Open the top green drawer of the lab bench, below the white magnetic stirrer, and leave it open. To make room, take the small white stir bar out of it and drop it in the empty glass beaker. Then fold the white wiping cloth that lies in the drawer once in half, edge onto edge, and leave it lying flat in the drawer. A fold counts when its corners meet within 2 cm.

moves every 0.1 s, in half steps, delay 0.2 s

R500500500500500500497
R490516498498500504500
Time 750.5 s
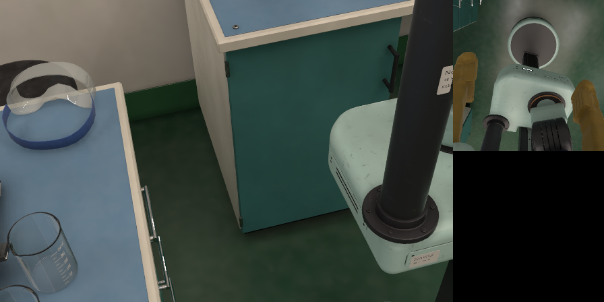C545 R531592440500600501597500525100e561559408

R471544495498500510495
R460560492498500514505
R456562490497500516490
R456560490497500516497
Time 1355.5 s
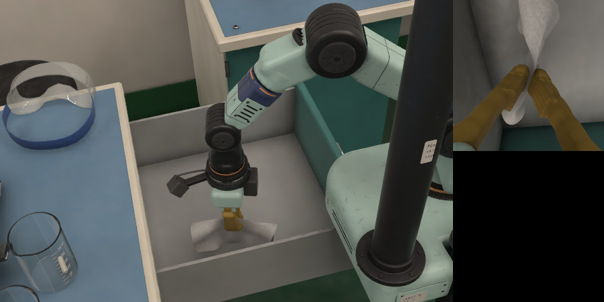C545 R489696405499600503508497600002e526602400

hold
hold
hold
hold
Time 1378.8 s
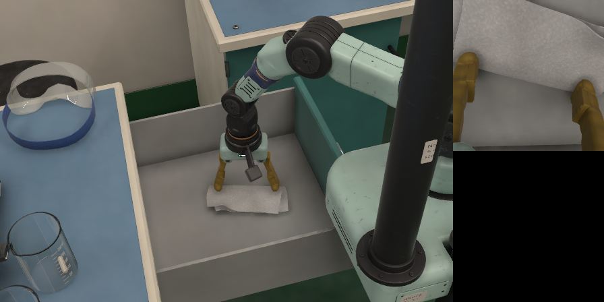C545 R494718445500600499400500505099e524622427

R498482495500500500497
R496484489500498500493
R496484485
R497484483498500499489
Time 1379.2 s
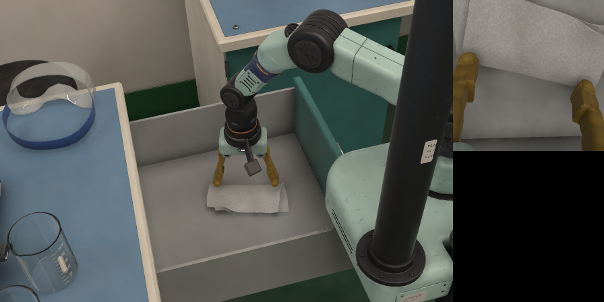C545 R494715445500600499400500505099e525619426

R497486483
R495490482500500500485
R492494480
R491498478500500500493
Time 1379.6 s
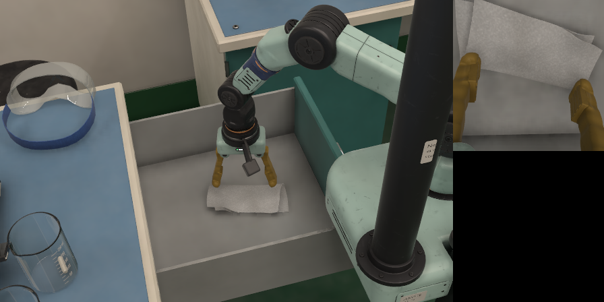C545 R493711442500600499400500504089e524616424

R491500476
R491500476500500500493
R492502474
R492502474500500500493
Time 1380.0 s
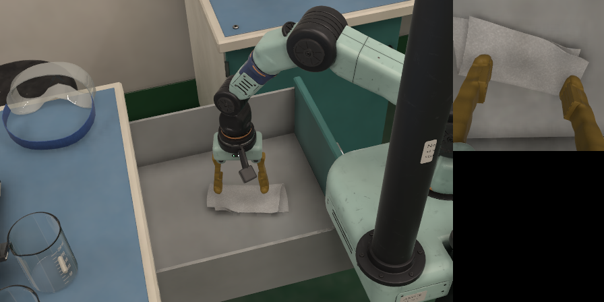C545 R491711437500600499400500504074e523615421

R492502474
R491500478
R493500486
hold
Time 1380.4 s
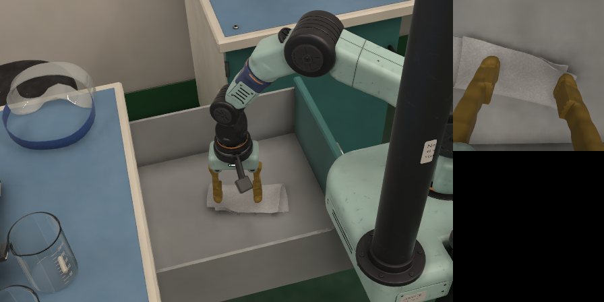C545 R489711432501600500400501504060e522615418

hold
hold
R504502500498492499505
R507504499498482499509
R506506501499478497500
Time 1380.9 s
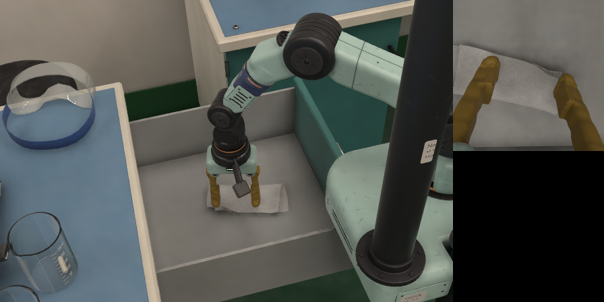C545 R488711430501600499400501504060e522615417

R505506503499476497514
R505504503499476497500
R505504503501478498500
R504508502500486500500
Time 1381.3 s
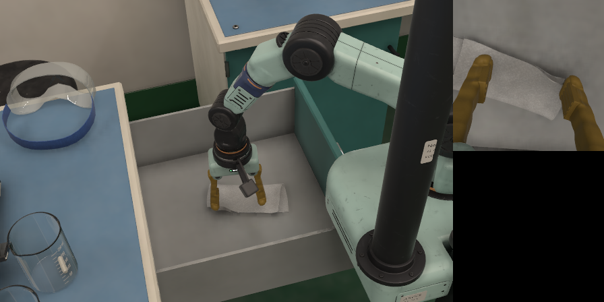C545 R490712430502600499401502489074e521616417

R503512499
R501512498500500500500
R499510497
R498506499
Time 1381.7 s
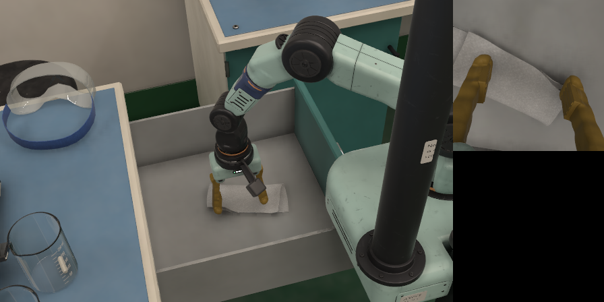C545 R490714430503600499402503479074e521617418

hold
hold
hold
R503502499
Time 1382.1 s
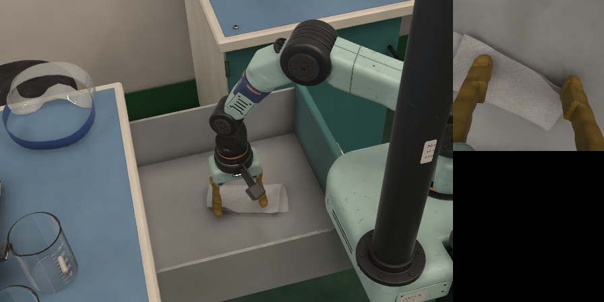C545 R490715430503600499402503479074e521618417

R503504499503498499500
R503506499
R502506501
R502504501
R500504500
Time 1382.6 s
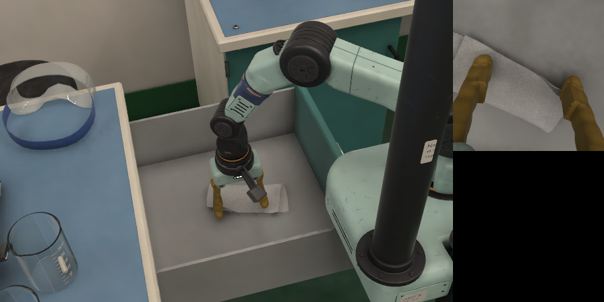C545 R491716430504600500402503478074e520619417

R498504499
R498504499
R500504500
hold
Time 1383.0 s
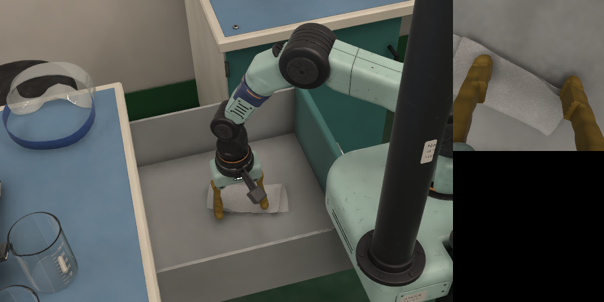C545 R490717430504600500402503478074e520619417

R502502501
R502504501
hold
R500504500
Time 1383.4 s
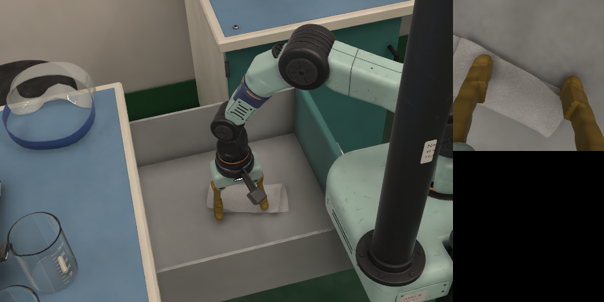C545 R491718430503600500402503478074e520620417

hold
R500500500
hold
hold
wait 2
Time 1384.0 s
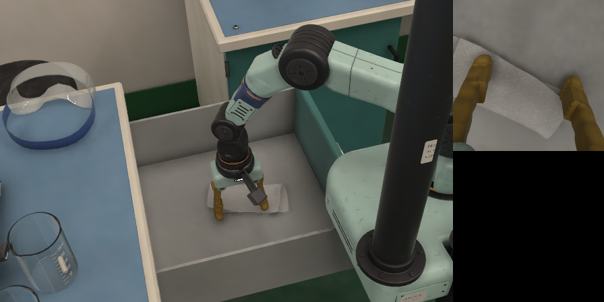C545 R491718430503600500402503478074e520620417

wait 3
R502502501500500500507
R504502500500502500500
R506502501500504500513
R509502500498504499500
R509502500498504499500
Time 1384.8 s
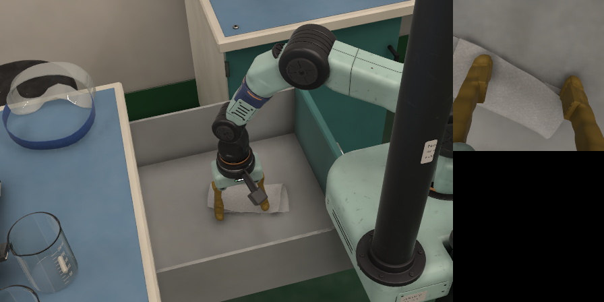C545 R491718430503600500402503479074e520620417

R506502501500504500500
hold
hold
hold
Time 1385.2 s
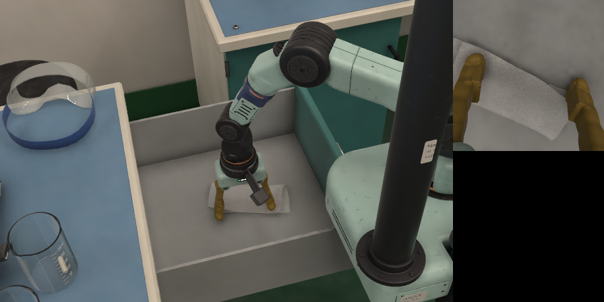C545 R492718430503600499402503482087e520619418

R500502500
R500502500500500500500
R500504500499500502500
hold
R502502501499500502506
R504502500
R507504499500502500513
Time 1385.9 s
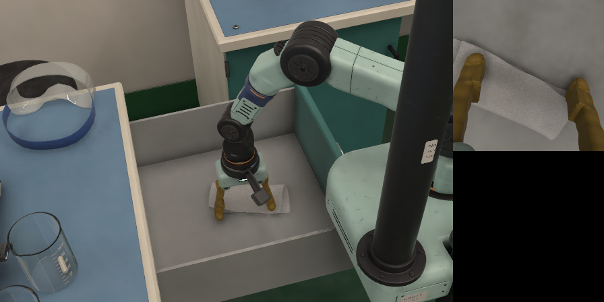C545 R492719430502600499402501482087e521619418

R509504500500504500500
R507504499500504500500
R504502500
hold
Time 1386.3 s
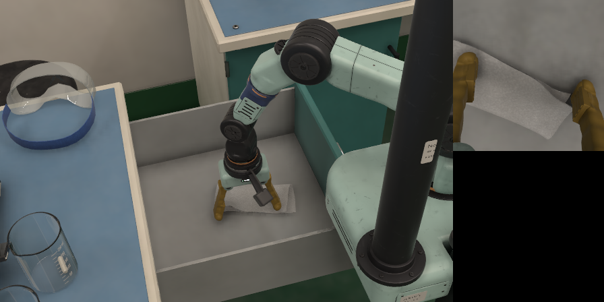C545 R494719430502600499401501484100e521619418

R500502500
hold
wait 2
R500496500
R500490500499500502490
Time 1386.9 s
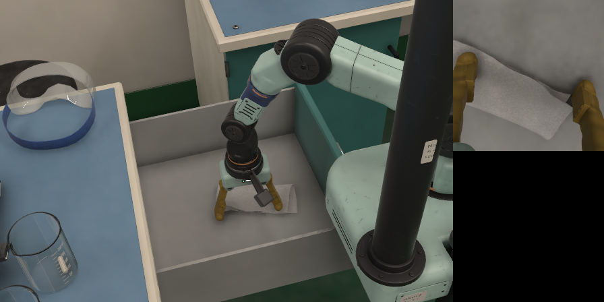C545 R494719430502600499401502484100e521619418

R499484497499502502500
R497484496500504500480
R495488496500504500500
R495494496500506500486
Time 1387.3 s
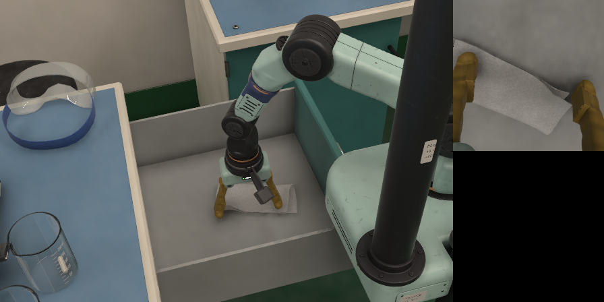C545 R494717429501600499401501485096e521617418

R497500496500508500500
R499504497501508498500
R502506501
R503508504
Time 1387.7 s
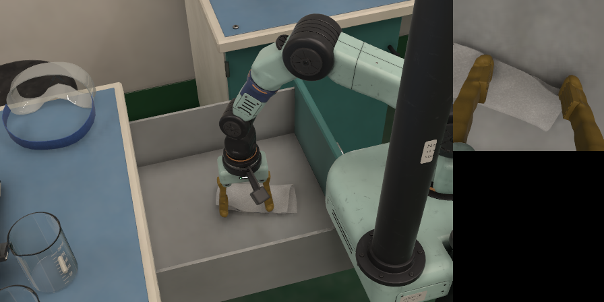C545 R493716429501600499401501490072e521616417

hold
hold
R500500500
hold
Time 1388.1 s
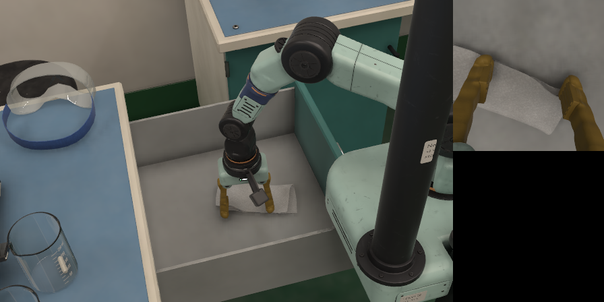C545 R493717429502600499400502491072e521617417

hold
hold
R498500499
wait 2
R500502500
R500504500
R500504500
R501504498
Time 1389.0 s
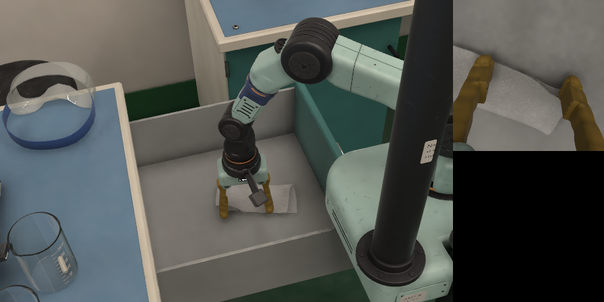C545 R493717429502600499400502491072e521618417

R501504498
hold
R500502500
R500504500498500499500
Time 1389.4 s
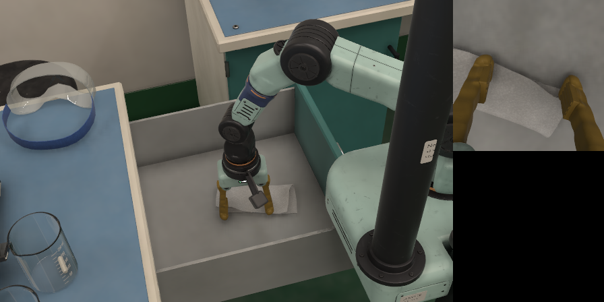C545 R493718429502600499400502491072e521618417

R502504501
R500500500500500500500
R500500500
hold
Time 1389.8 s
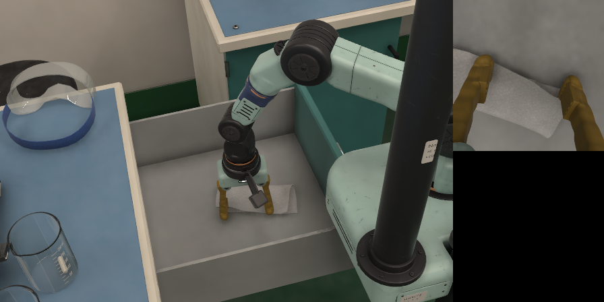C545 R493718429502600499400502491072e521618418

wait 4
R502502501
R502504501
R500504500
R500504500
hold
hold
R500506500
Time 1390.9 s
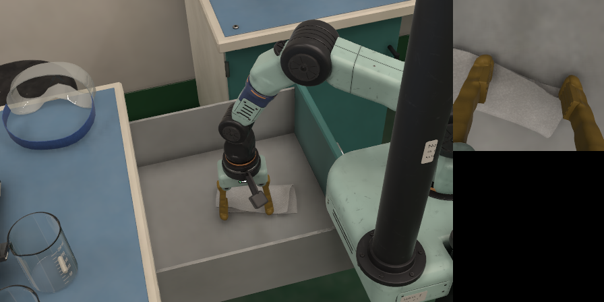C545 R493718429502600499400502491072e521618417

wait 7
R502506501498500499507
R504506500
R509504500500502500513
R509506500
R506504501500502500500
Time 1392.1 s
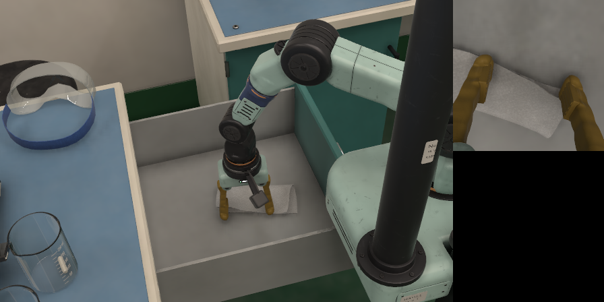C545 R494718429502600499400502491078e521618418

hold
hold
hold
hold
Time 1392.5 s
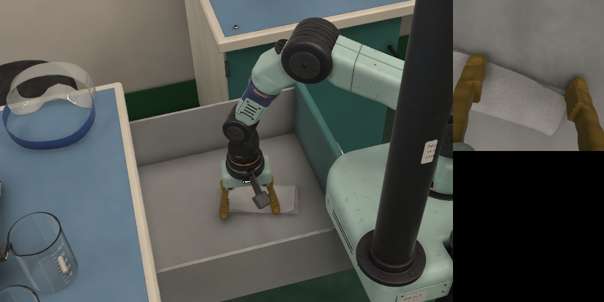C545 R495718429502600499400502492085e521618418

hold
R503504499498500499506
R504504500
R506504501500502500500
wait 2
R500504500
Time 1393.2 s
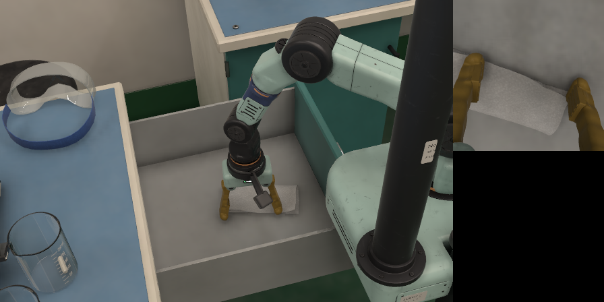C545 R495719429502600499400502492091e521617418

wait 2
R503496499
R503486499
R500474500
R498464499
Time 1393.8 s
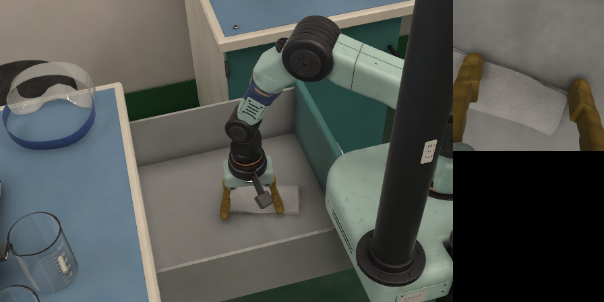C545 R496718429502600499400502493091e521617418

R495458496500504500500
R492454489500510500504
R490452484500512500500
R488454479499514502500
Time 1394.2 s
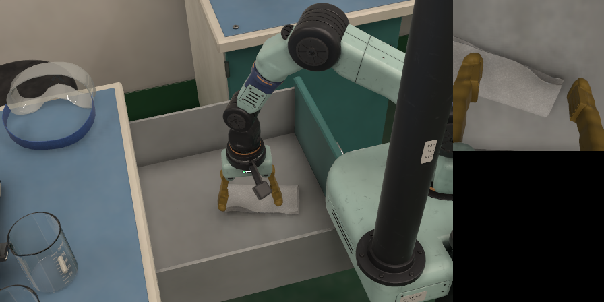C545 R495710428501600499400501495091e523612417

R483458476499516502500
R479462474500516500504
R474466472500516500497
R471470468498518499500
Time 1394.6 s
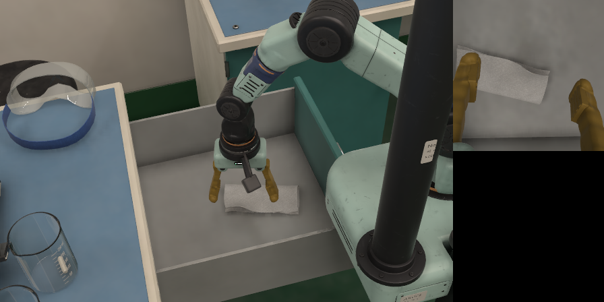C545 R492701424500600499400500505095e526605413

R472472467498518499500
R472472467500518500507
R472472467499518502500
R473474469499516502500
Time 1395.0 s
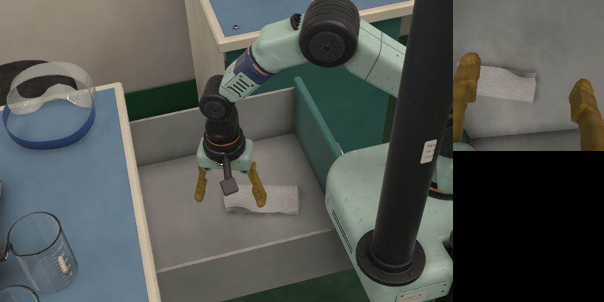C545 R486694417501600499402501518092e525604408

R483484481498510499500
hold
hold
hold
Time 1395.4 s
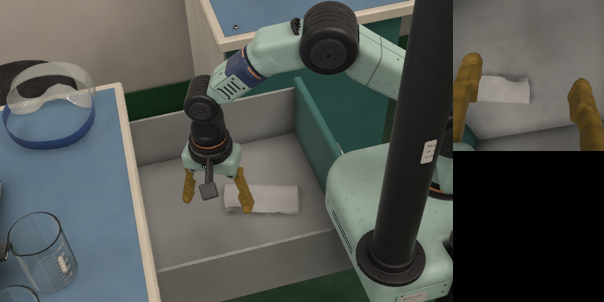C545 R482690412501600499404501527092e525604405

hold
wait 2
R502506510500512500491
R503512521500526500483
R504516529500532500500
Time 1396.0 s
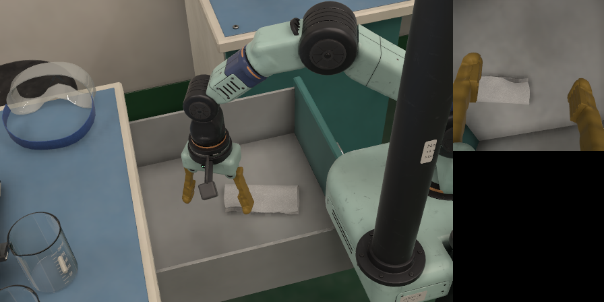C545 R482690412501600499404501528092e525604405

R504516529500532500474
R506514529500532500500
R506514529500532500491
R506514529500532500500
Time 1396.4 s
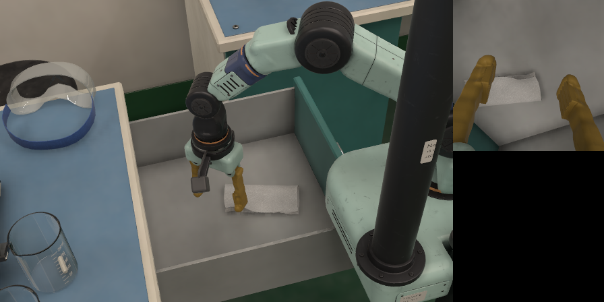C545 R483693418501600498413502549066e524606408

R505512531500532500491
R505514531500532500500
R506514529502532501492
R504514529502532501500
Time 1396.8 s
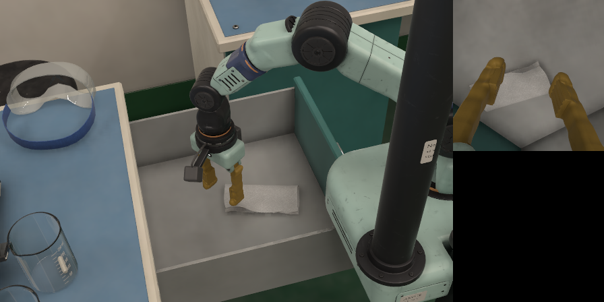C545 R484696424500600497427502568049e524608412

R503512530501532498491
R503514530500532500500
R504516529500532500492
R505520527500530500500
